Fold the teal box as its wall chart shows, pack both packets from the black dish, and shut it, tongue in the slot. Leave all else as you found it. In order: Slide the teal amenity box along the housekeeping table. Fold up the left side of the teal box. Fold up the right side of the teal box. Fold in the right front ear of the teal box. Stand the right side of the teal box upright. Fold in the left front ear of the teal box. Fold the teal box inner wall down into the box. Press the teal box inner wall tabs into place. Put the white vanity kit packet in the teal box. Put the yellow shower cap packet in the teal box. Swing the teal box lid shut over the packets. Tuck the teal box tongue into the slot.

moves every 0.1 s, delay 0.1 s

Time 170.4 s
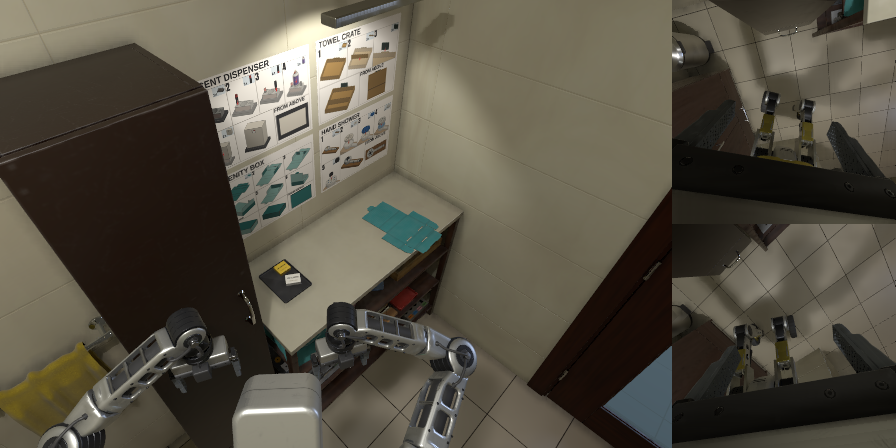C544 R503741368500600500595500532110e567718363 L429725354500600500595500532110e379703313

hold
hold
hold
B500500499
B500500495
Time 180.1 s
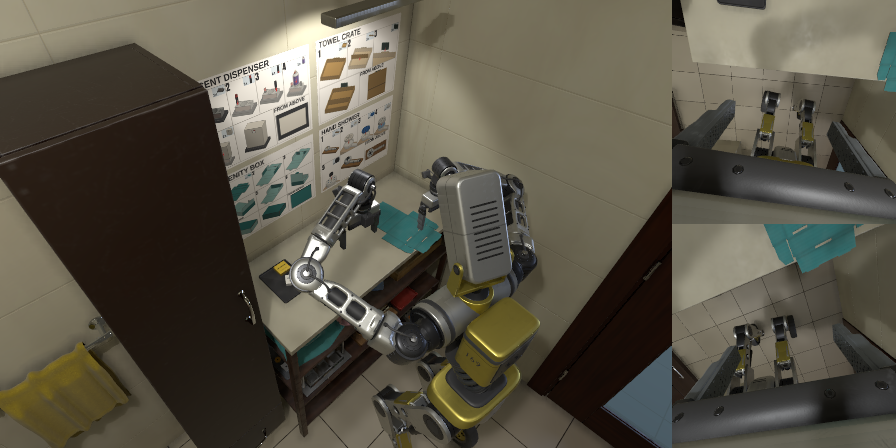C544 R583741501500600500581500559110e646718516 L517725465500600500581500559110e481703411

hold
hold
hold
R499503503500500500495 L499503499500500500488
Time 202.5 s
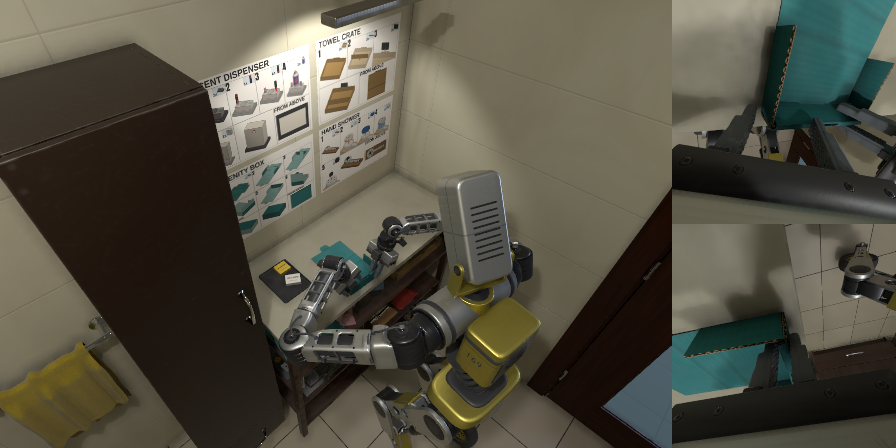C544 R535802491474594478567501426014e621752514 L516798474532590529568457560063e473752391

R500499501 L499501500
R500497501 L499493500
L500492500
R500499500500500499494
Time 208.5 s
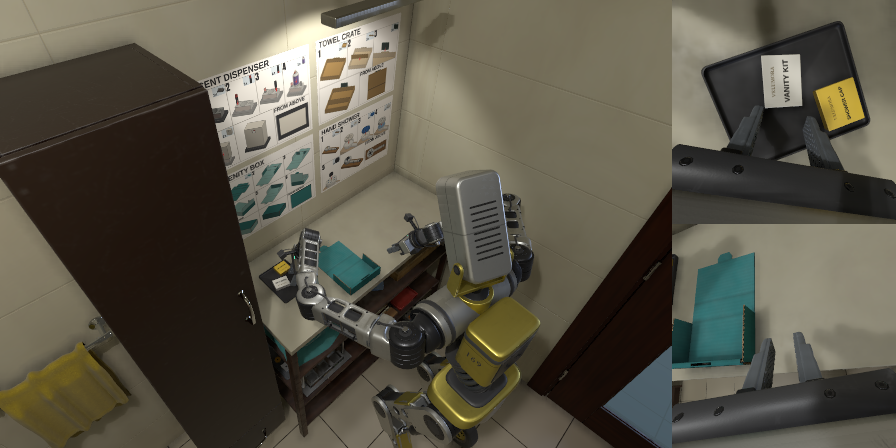C544 R553788512444575535565513575023e651738515 L458802488465593493481500598049e483743420

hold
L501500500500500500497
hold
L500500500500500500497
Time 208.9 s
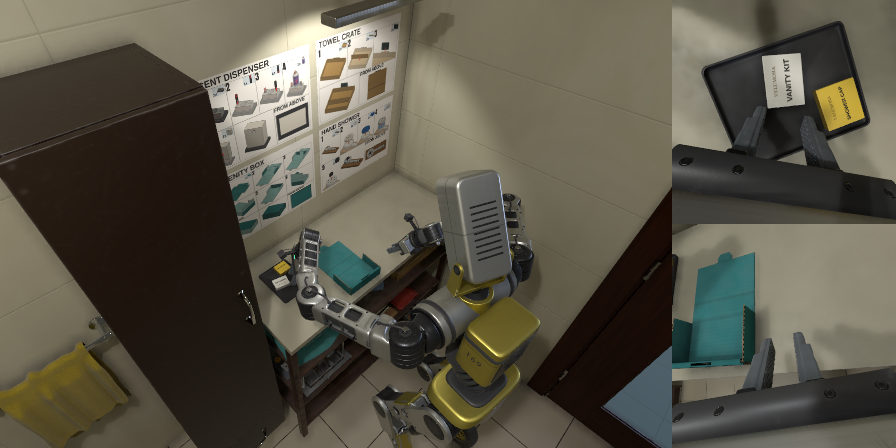C544 R553788512444575535565513575023e651738515 L458802488465593493481500598043e483743420

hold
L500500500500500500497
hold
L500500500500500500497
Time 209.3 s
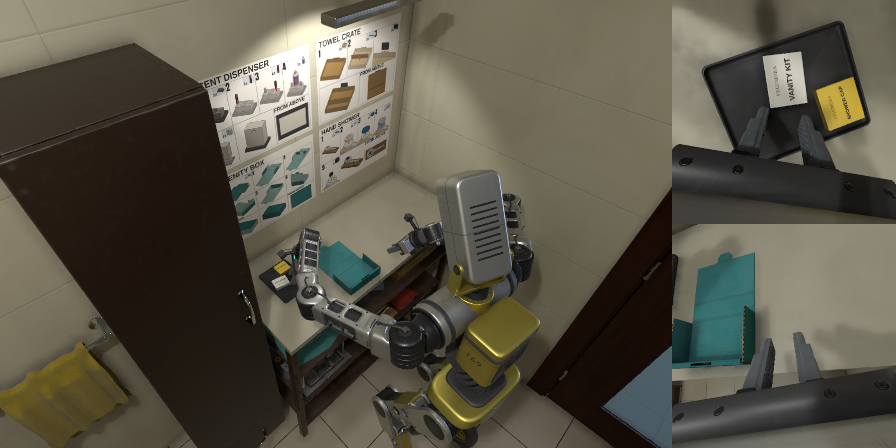C544 R553788512444575535565513575023e651738515 L458802487465593493481500598037e483743420

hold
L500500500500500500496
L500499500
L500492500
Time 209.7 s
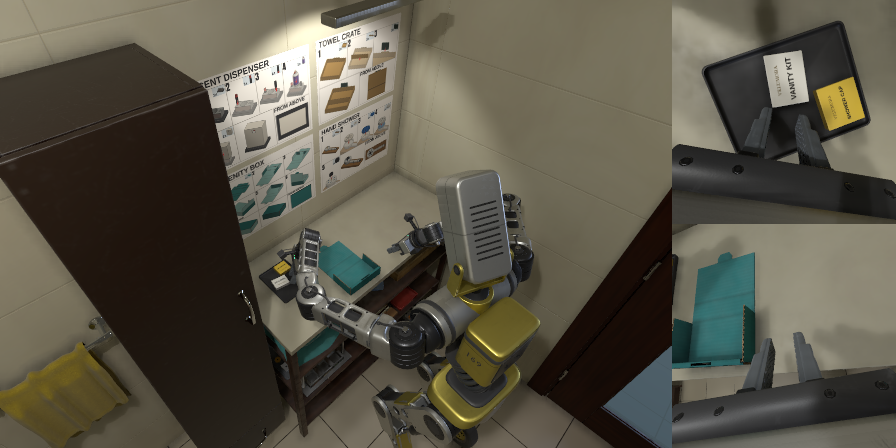C544 R553788512444575535565513575023e651738515 L458802487465593493481500598030e483743420

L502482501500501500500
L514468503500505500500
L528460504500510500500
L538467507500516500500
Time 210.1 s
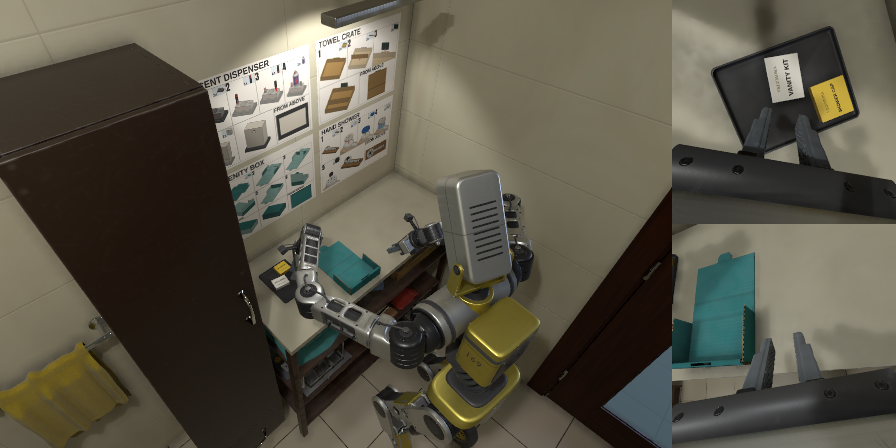C544 R553788512444575535565513575023e651738515 L461794488464593494484500599030e482739419

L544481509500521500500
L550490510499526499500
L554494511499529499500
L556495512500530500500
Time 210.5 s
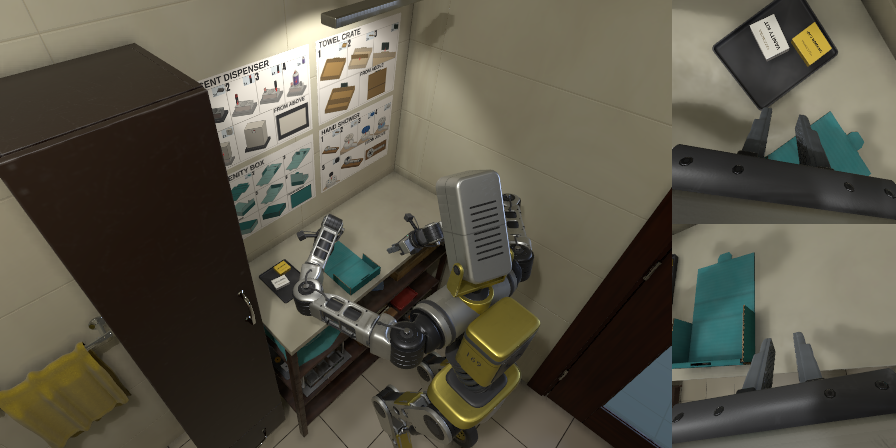C544 R553788512444575535565513575023e651738515 L480784492464593506516500599030e481735419

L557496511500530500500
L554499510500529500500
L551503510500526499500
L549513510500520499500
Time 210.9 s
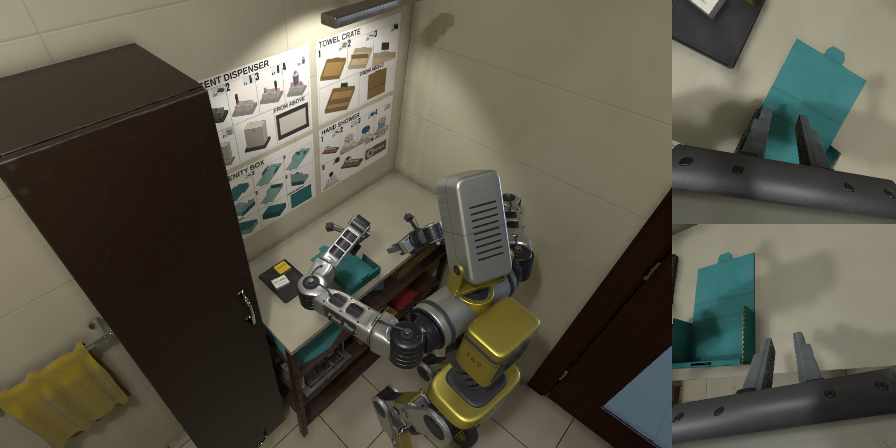C544 R553788512444575535565513575023e651738515 L505782497470593521558500581030e484734423

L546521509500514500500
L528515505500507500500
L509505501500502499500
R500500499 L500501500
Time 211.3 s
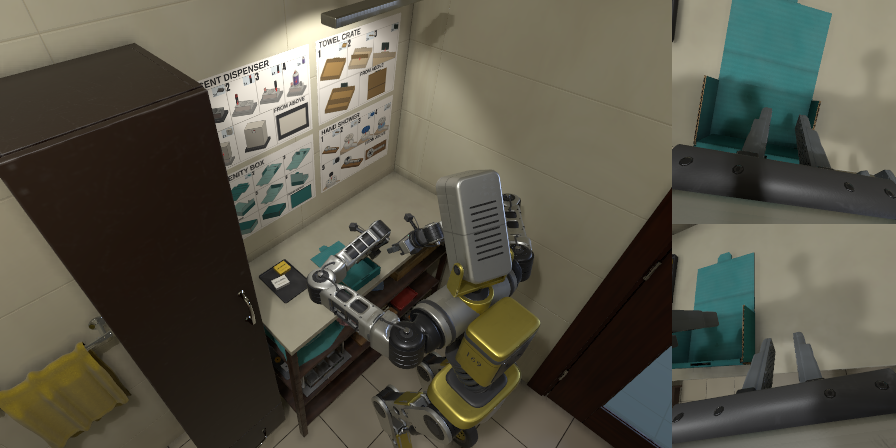C544 R553788512444575535565513575023e651738515 L523788500476593527575500566030e490737430

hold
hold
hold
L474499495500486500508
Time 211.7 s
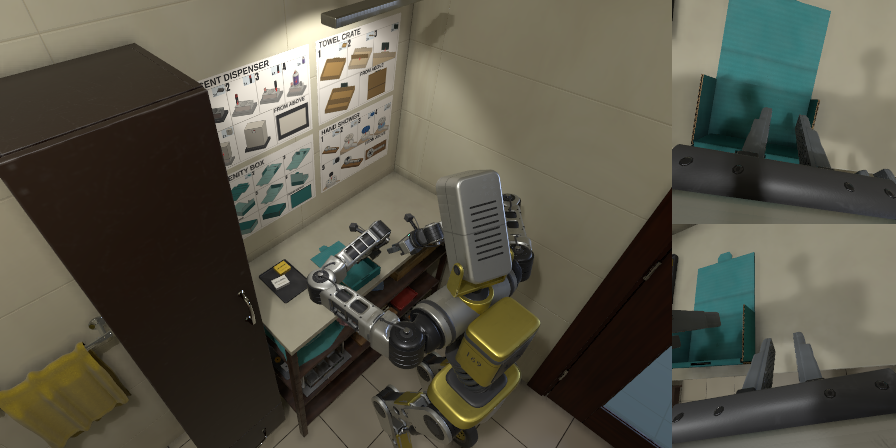C544 R553788512444575535565513575023e651738515 L523789500477593527575500566030e490738430

L449498490500472500515e488501487
L441497489500467500500e488502486
L442497489500466500507
L442496489500467501500
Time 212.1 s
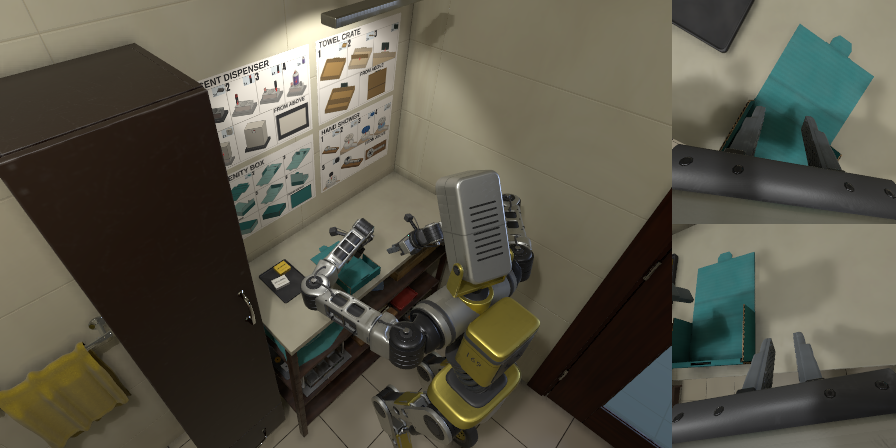C544 R553788512444575535565513575023e651738515 L502788496468594515543500590052e486738425

L443496489500467501507
L444497488500467500500
L445498487500468500505
L446500487500469500500
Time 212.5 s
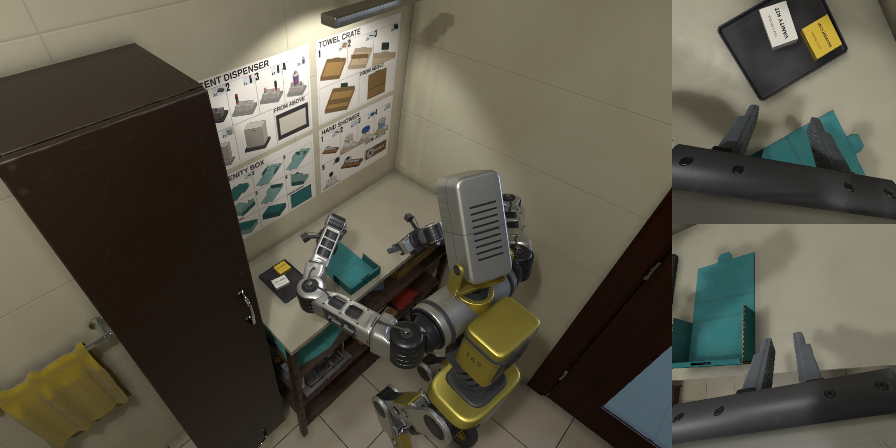C544 R553788512444575535565513575023e651738515 L477786491465594497493500600064e483737422

L449502489500471501500
L451506491500476501500
L453511492500480501500
L466510494500487501500
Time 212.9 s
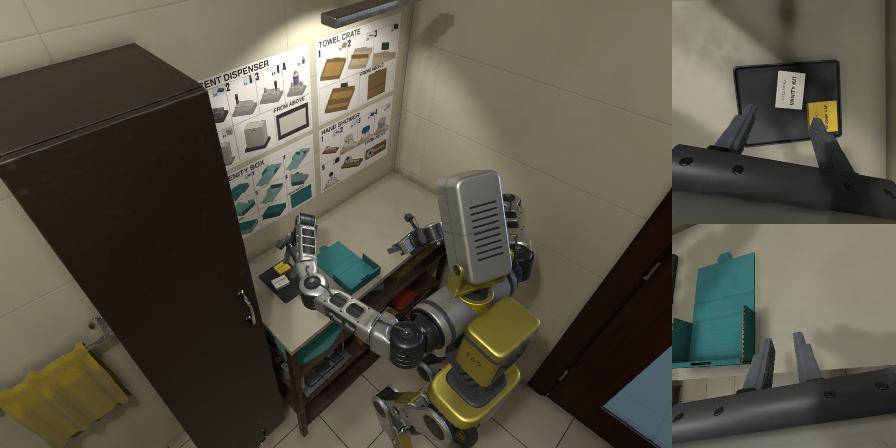C544 R553788512444575535565513575023e651738515 L454788486469594483453500588064e485736424

L486505498
L498500500
hold
L499500501500500500497
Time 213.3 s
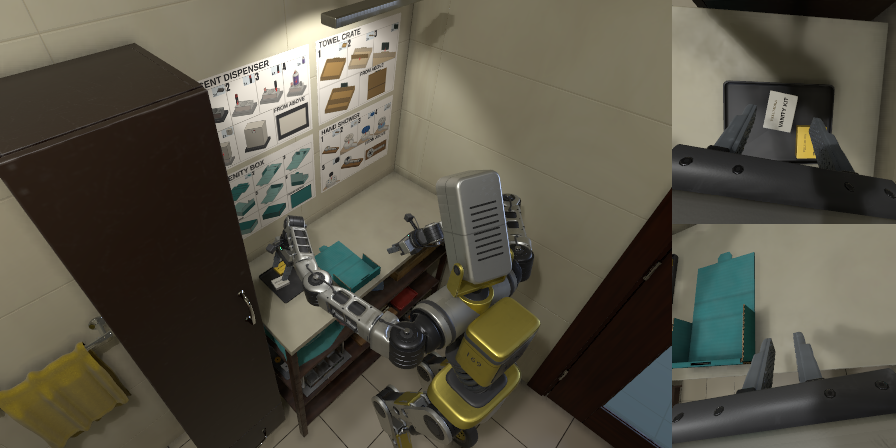C544 R553788512444575535565513575023e651738515 L448790485470593480446500584064e487736427

L498506500
L497515497500500500497
L496523496
L496527498500500500497
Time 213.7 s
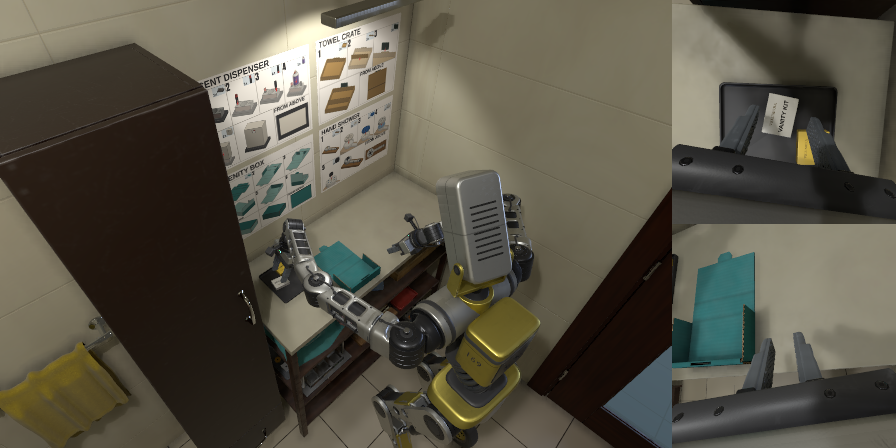C544 R553788512444575535565513575023e651738515 L447795484470593480446500584057e488737427

L498521500
L499511499
hold
hold
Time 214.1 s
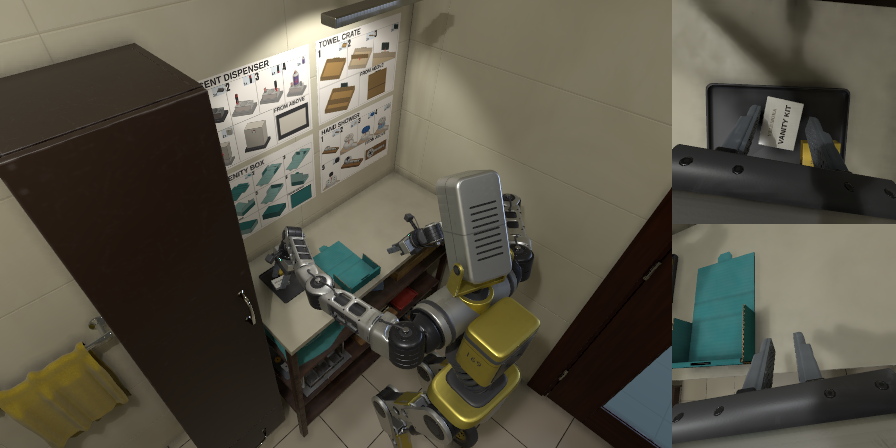C544 R553788512444575535565513575023e651738515 L446802483470593480446500584054e489741428

hold
L500500500500500500497
hold
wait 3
L500500500500500500497
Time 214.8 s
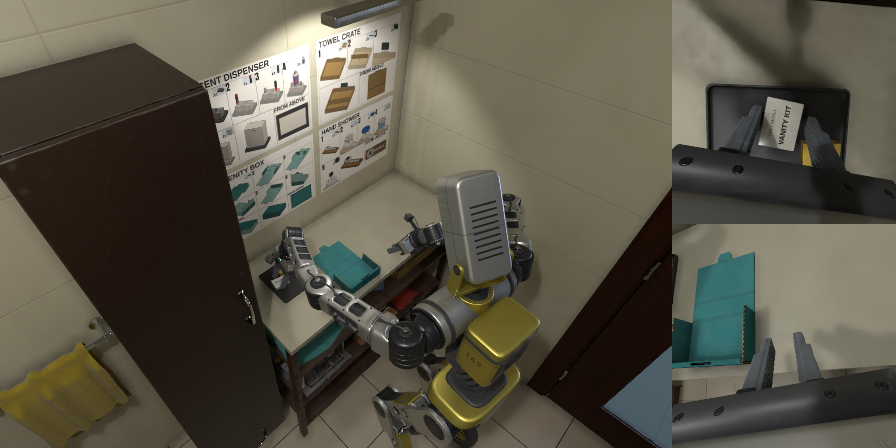C544 R553788512444575535565513575023e651738515 L446802483470593480446500584051e489741428

hold
L501500500500500500497
hold
L500500500500500500497
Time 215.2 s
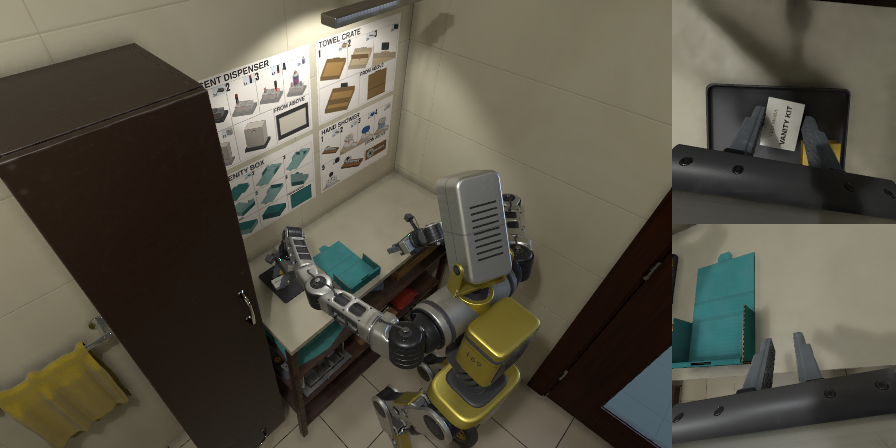C544 R553788512444575535565513575023e651738515 L446802483470593480446500584045e489741427

hold
L500500500500500500497
hold
L500500500500500500497
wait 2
L499492500
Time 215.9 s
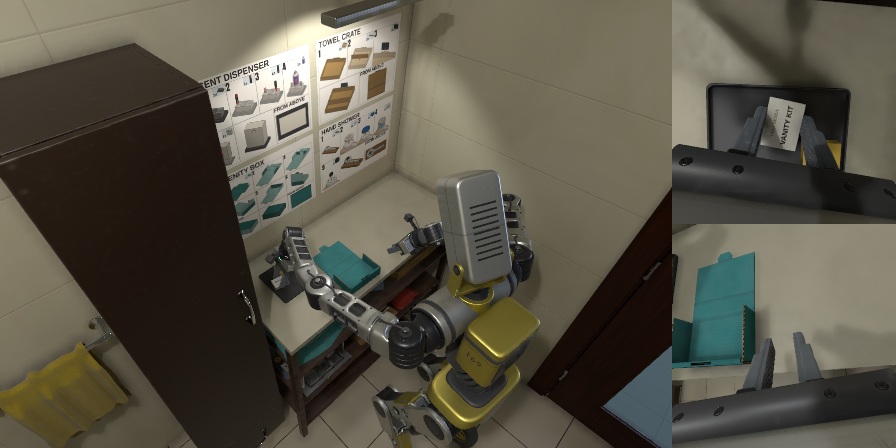C544 R553788512444575535565513575023e651738515 L446802483470593480446500584041e489741427

L502483501500501500500
L516470503500506500500
L531461506500512500500
L540466508500518500500
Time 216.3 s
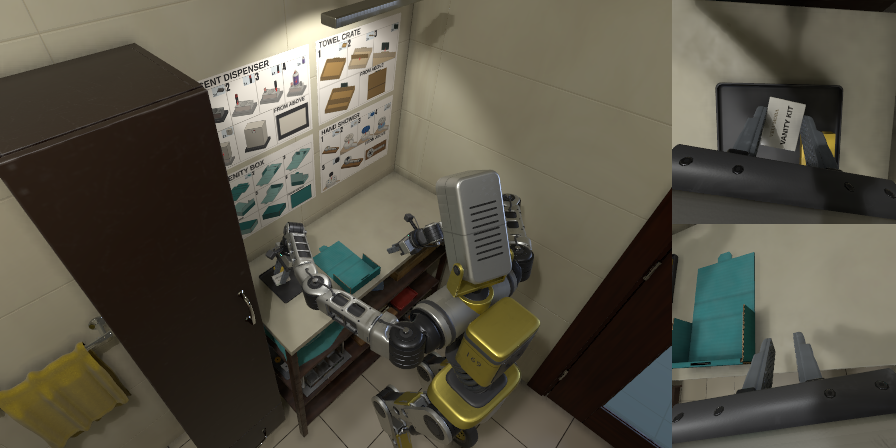C544 R553788512444575535565513575023e651738515 L449795484469593482449500586041e486738425

L544479510500523500500
L547489511500528499500e495501493
L550494512499531499500
L552497513499532500500
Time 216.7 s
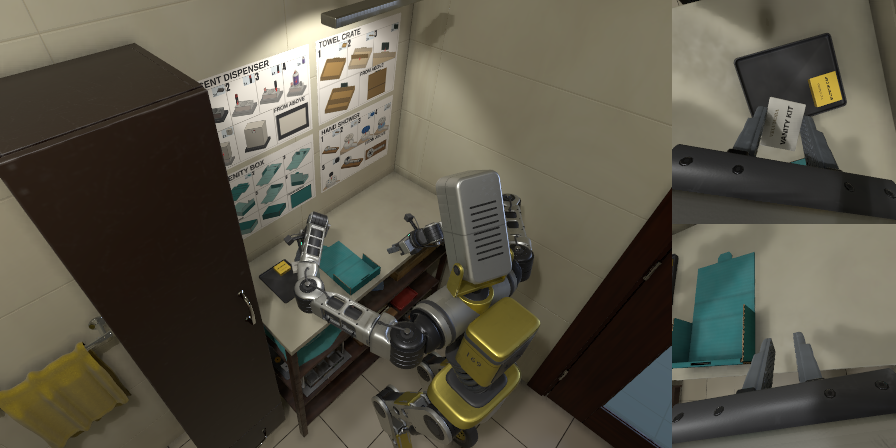C544 R553788512444575535565513575023e651738515 L468784488465593494482499598041e482735420

L554498514500533500500
L554498514500533499500
L554499514500532499500
L552501513500531499500
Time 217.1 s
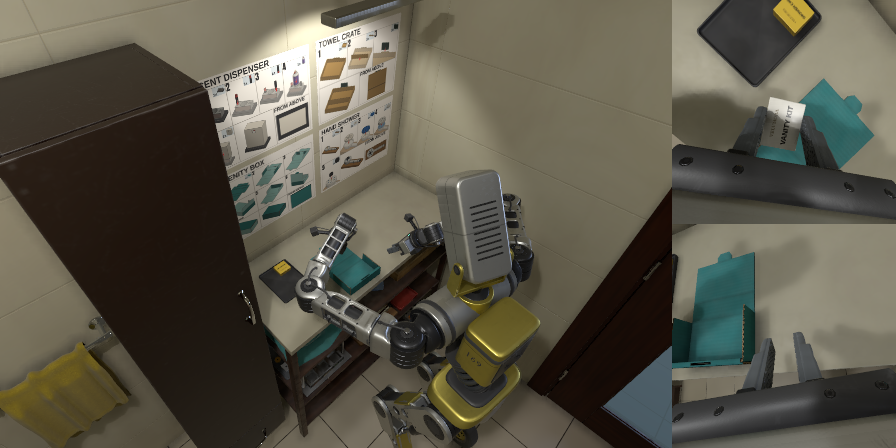C544 R553788512444575535565513575023e651738515 L491782494466593511532500595041e483735421

L549504512500528500500
L549512511500523500500
L550520509500518500500
L533515505500510499500
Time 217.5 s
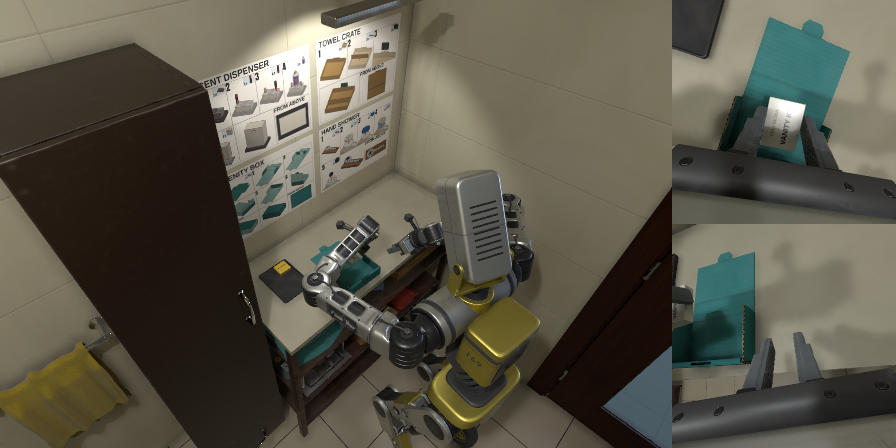C544 R553788512444575535565513575023e651738515 L514785500473593525568500573041e487736427

L512506501
hold
L499500500500500500500
L499501501
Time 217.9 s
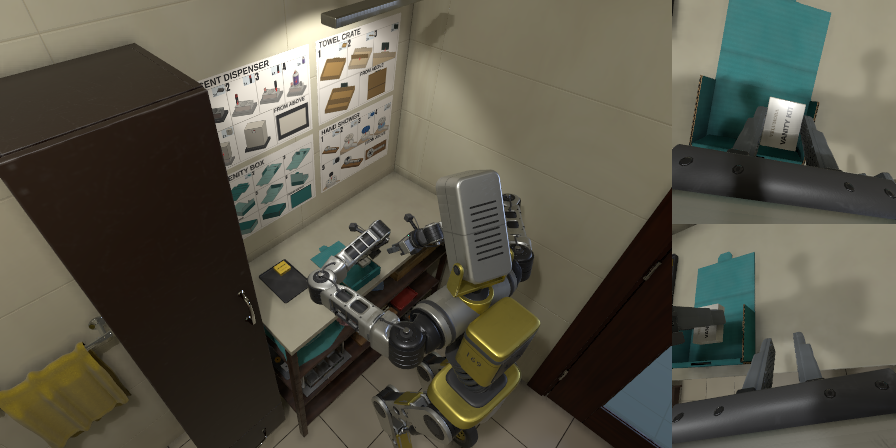C544 R553788512444575535565513575023e651738515 L523789501476593527574500567041e490738430

L500514502
L502528504500499500500
L501529503
L500522501
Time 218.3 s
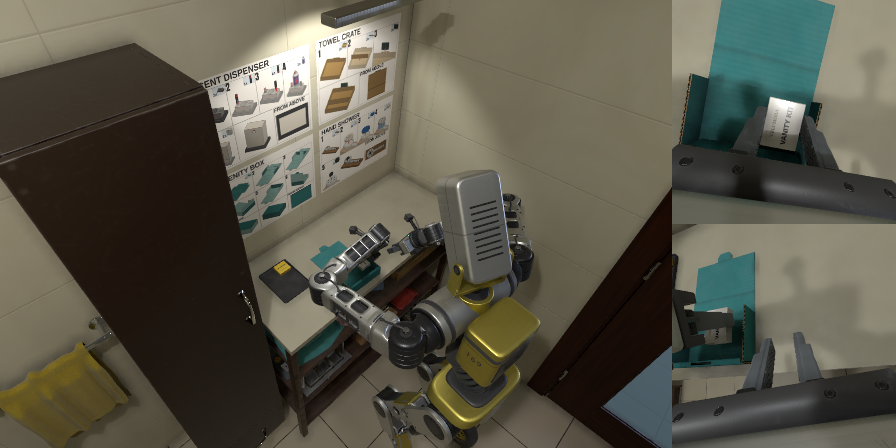C544 R553788512444575535565513575023e651738515 L523795502476593526574500567041e492741431

L500514500
L501506500500500500508
L501502500
hold
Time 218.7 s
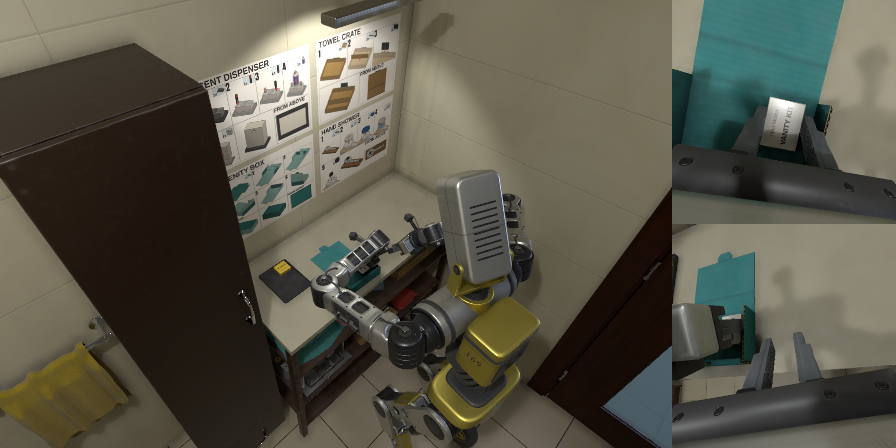C544 R553788512444575535565513575023e651738515 L523802502476593526574500567041e493744431

L500501499
hold
L500500500
hold
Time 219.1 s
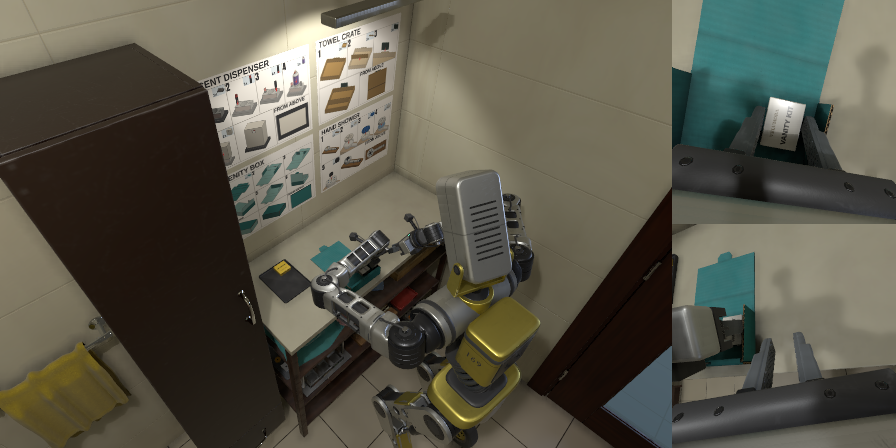C544 R553788512444575535565513575023e651738515 L523802502476593526574500567045e493744431

hold
L501498500
L501487499
L500474498
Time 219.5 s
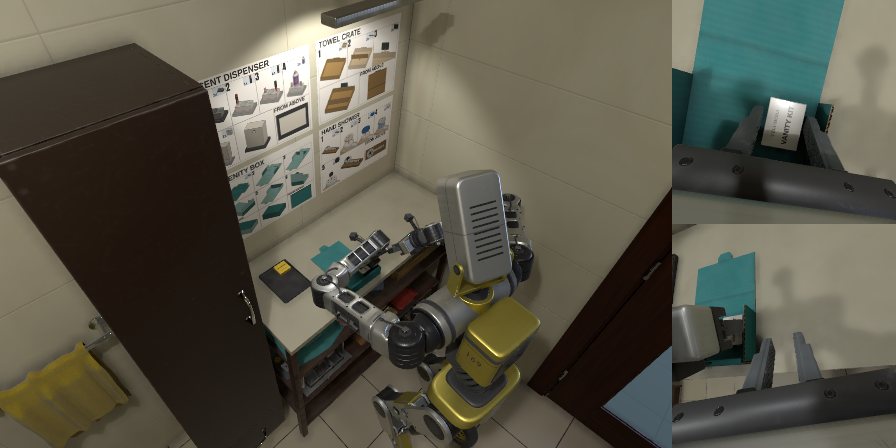C544 R553788512444575535565513575023e651738515 L524801502476593526574500567049e493744431

L491462499e493484497
L480457500500500500507e489483492
L462471501e484486485
L445490501500500500511
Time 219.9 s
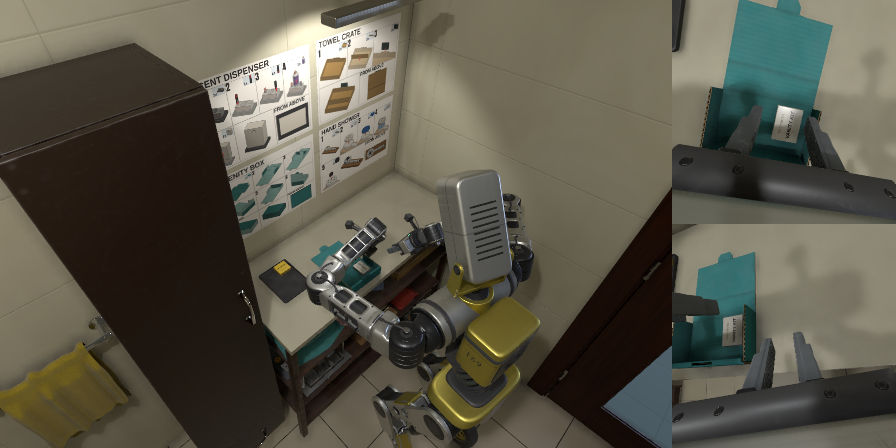C544 R553788512444575535565513575023e651738515 L517785502476593527574500567056e489738429

L437502501
L437504501500500500506
L439505501
L439505500500500500505
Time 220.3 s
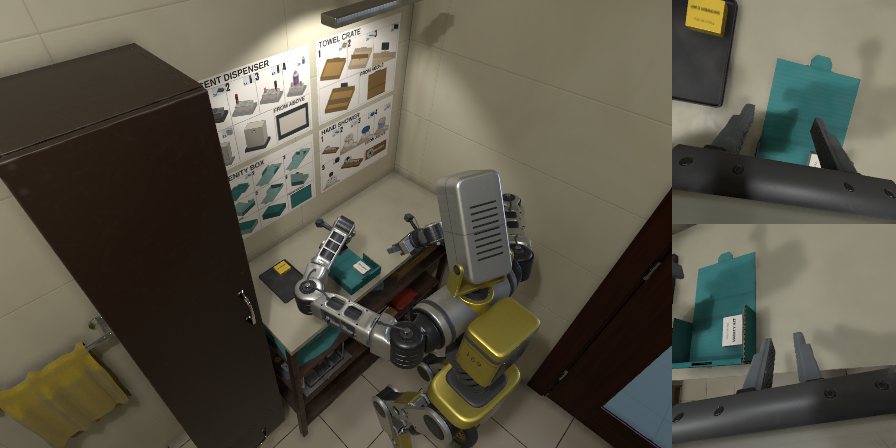C544 R553788512444575535565513575023e651738515 L490785502476594526574500567067e482736420

L437506500
L436507500
L437508499
L441508498
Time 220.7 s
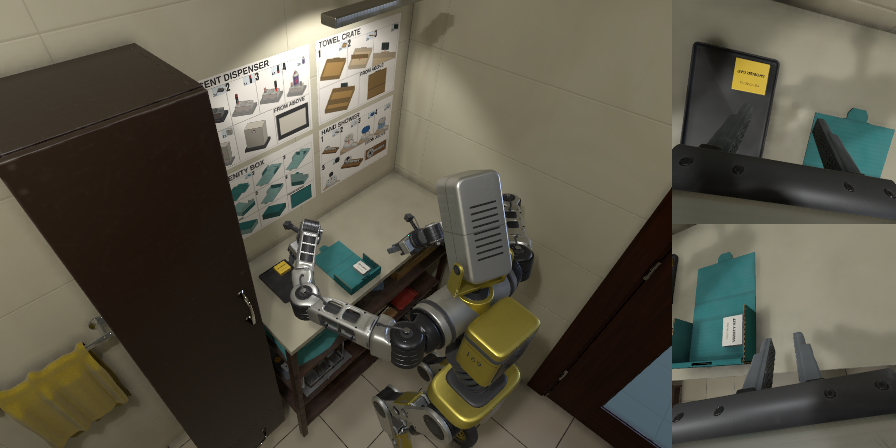C544 R553788512444575535565513575023e651738515 L462788502477594526574500567072e479736416

L463506498
L488502499
hold
hold
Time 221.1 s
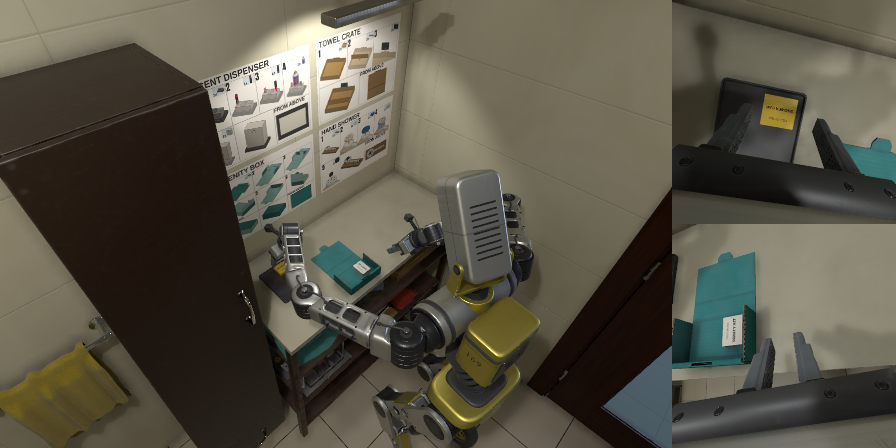C544 R553788512444575535565513575023e651738515 L449790501477594526574499567072e480737417

hold
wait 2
L500500501
hold
hold
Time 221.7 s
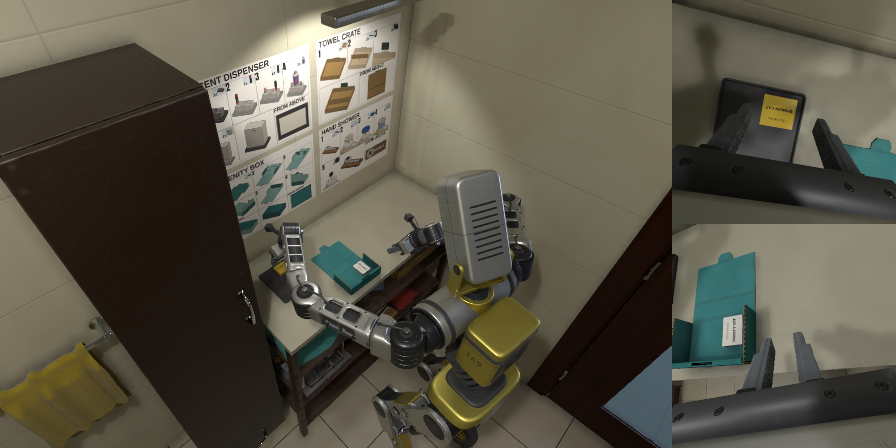C544 R553788512444575535565513575023e651738515 L449790501476593526574500567072e480737417

L501500500
hold
L499505500500499500497
L496515501500498500500
L496523502500498500497
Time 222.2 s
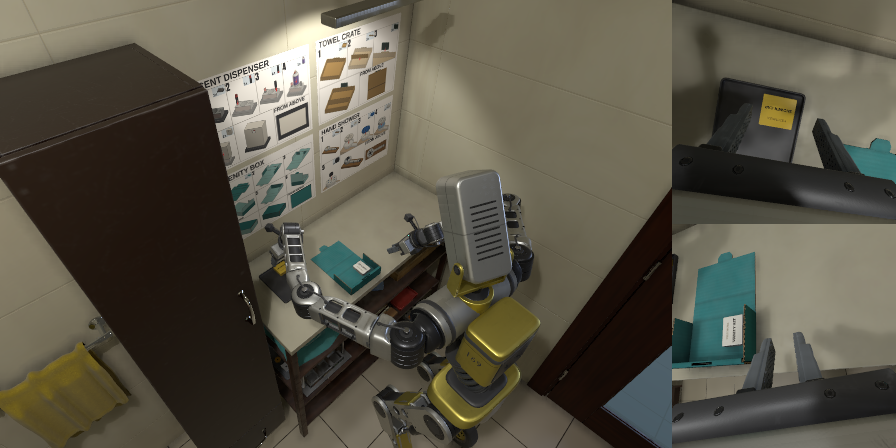C544 R553788512444575535565513575023e651738515 L449791502476593526574500568069e480737417

L496526502
L498522502
L499512501
hold
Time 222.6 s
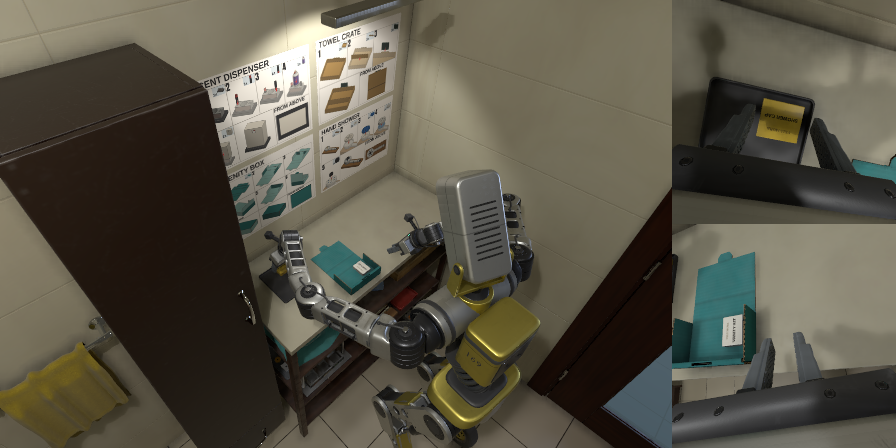C544 R553788512444575535565513575023e651738515 L447801502476594526572500569066e483742420

L500500500
L501500500500500500497
hold
L500500500500500500497
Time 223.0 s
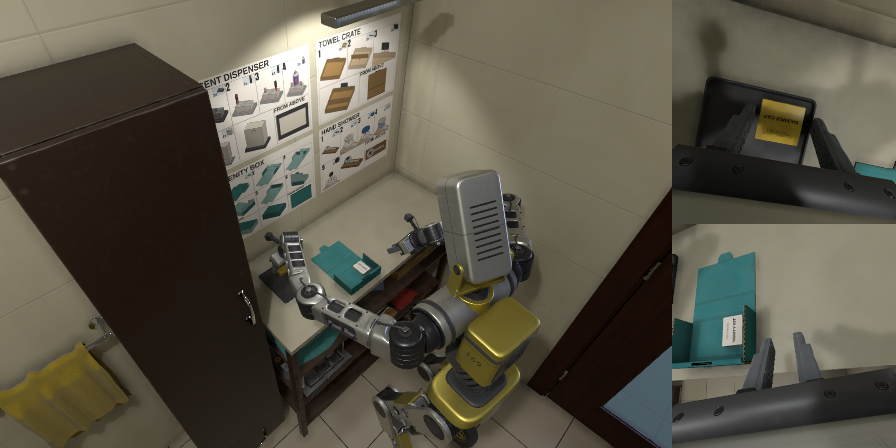C544 R553788512444575535565513575023e651738515 L447802502476593526572500569063e483742420

hold
L500500500500500500497
hold
L500499500500500500497
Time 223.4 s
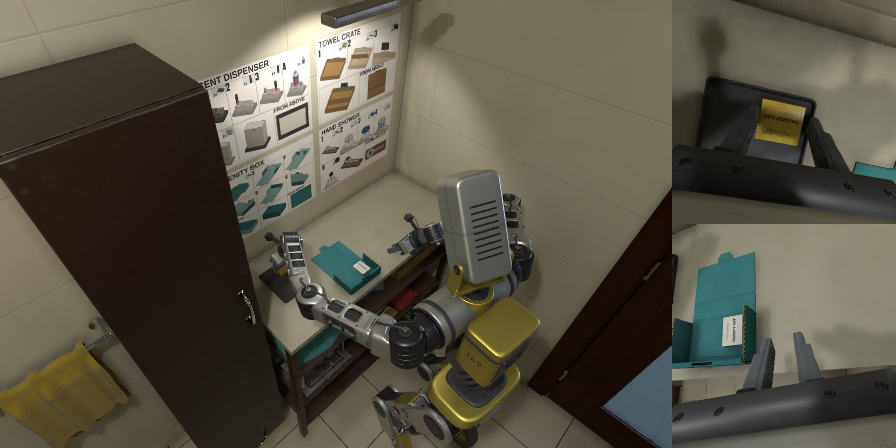C544 R553788512444575535565513575023e651738515 L447802502476593526572500569057e483742420

hold
L500500500500500500497
hold
L500500500500500500497
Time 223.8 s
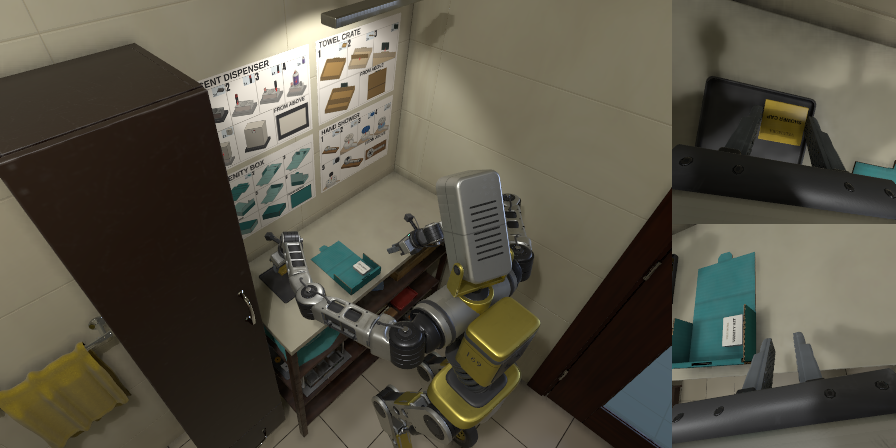C544 R553788512444575535565513575023e651738515 L447802502476593526572500569051e483742420

hold
L500500500500500500497
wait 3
L500492500
L503483500
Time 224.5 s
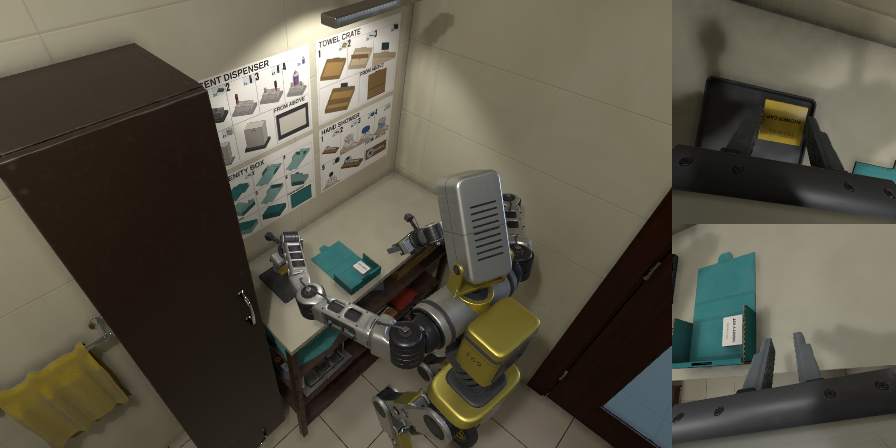C544 R553788512444575535565513575023e651738515 L447802502476593526572500569049e483742420

L518468497
L535459494
L550466490
L559480488500501500500
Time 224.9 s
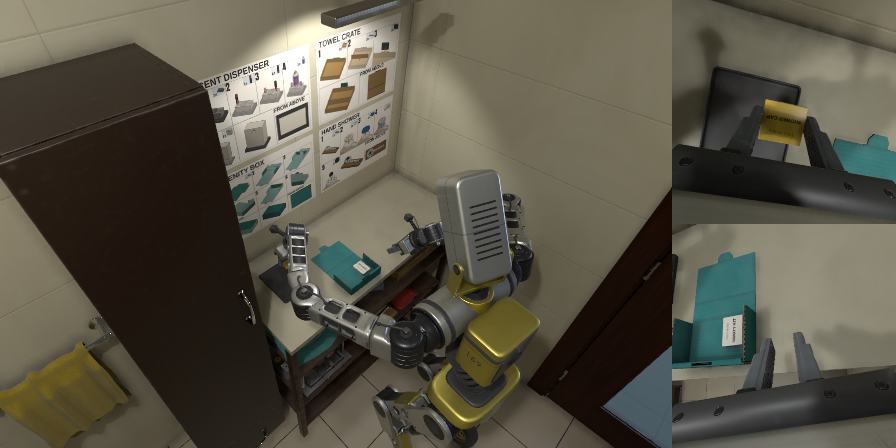C544 R553788512444575535565513575023e651738515 L455789501476593526573500569049e479736415

L563489487
L565493487
L566497488499501500500
L567501489e507506512
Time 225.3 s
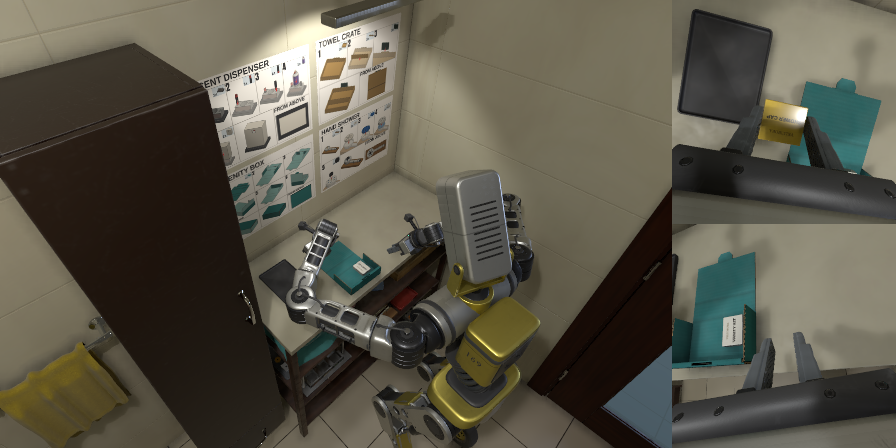C544 R553788512444575535565513575023e651738515 L482782496475593527573500568049e477734411

L564512489
L557521491
L534516495
L511506498500501499500
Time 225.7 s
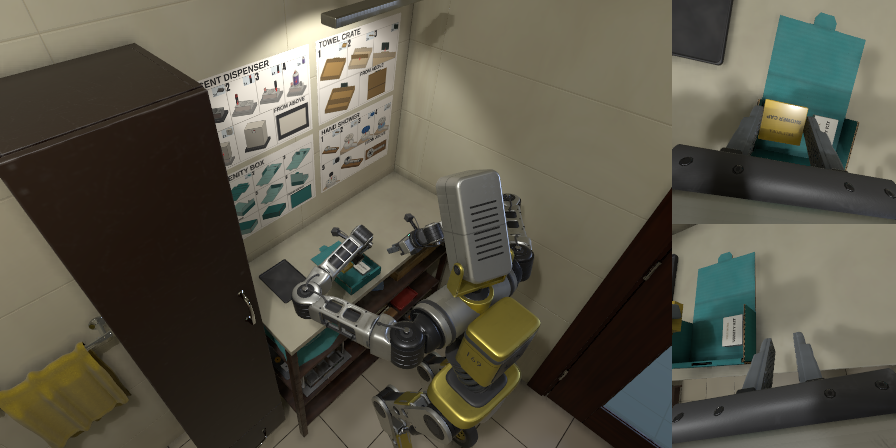C544 R553788512444575535565513575023e651738515 L510787491475593526574500568049e481738418

hold
hold
L500516499
L499532499500501500500
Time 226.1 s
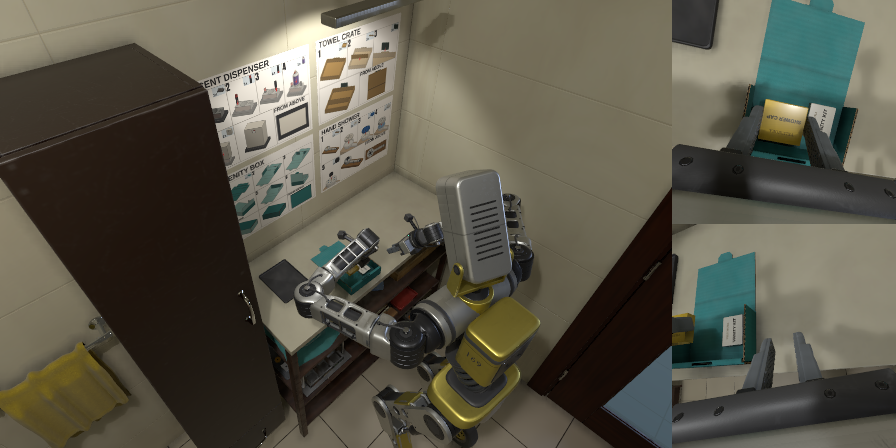C544 R553788512444575535565513575023e651738515 L513788490476593527574500567049e481739419

L498531499
L499522500
L500512500
L500506500500500500508
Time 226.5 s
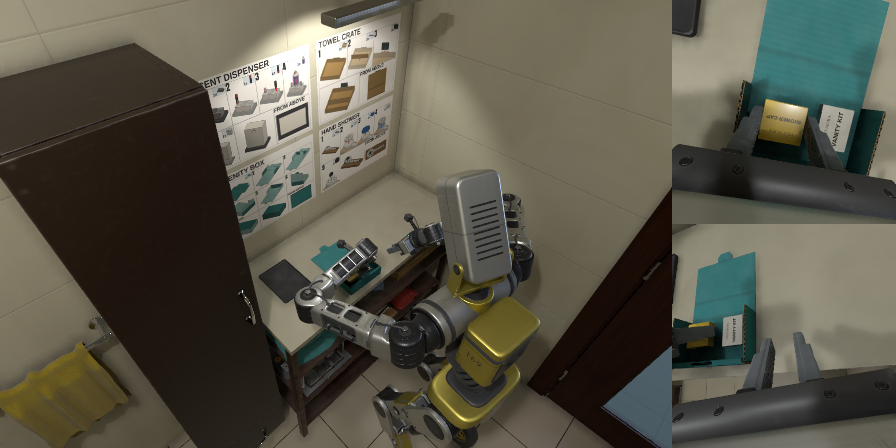C544 R553788512444575535565513575023e651738515 L512800490476593527575500566049e482744418

hold
hold
hold
L500497499
L501486499
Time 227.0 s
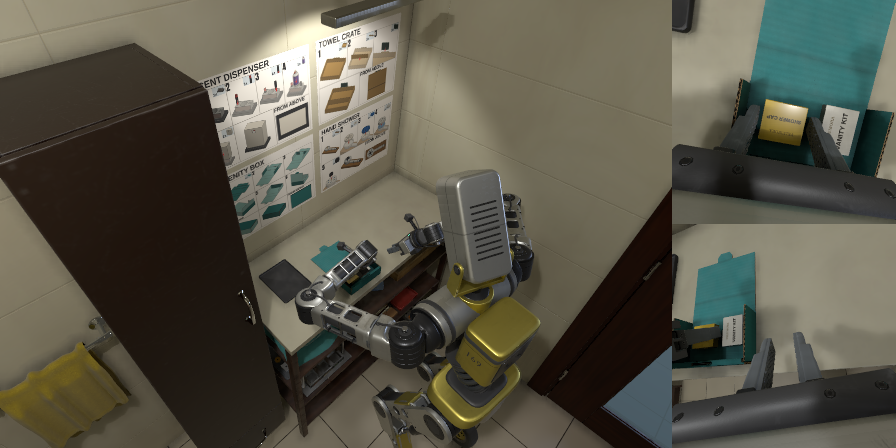C544 R553788512444575535565513575023e651738515 L512802490476593527575500566057e482745418

R498500499500501500500 L502473498
R485500491504503499500 L502463498
R471501482508506498500 L497461498501500499497
R465501478509508498500e433509504 L481478500509497491500
